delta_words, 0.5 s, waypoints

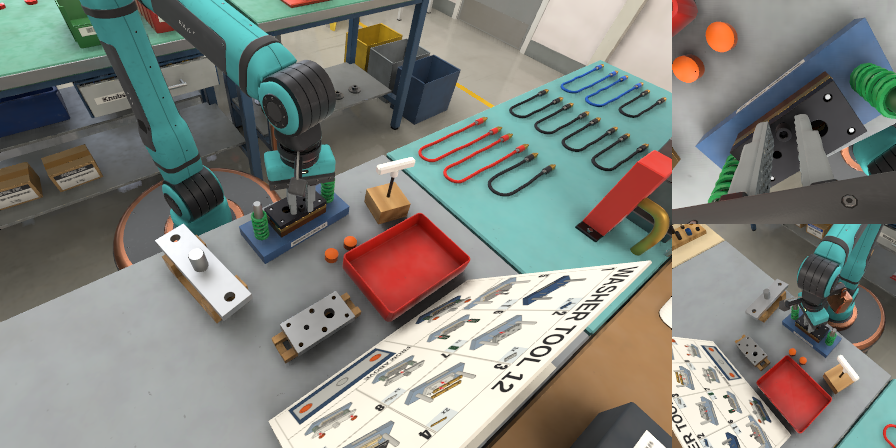R -37 500 449, 0 100 0, -97 0 -26, 20. Camera 575, 5 77 63, 100 -6 0

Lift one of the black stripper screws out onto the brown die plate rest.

R away 1 cw 39
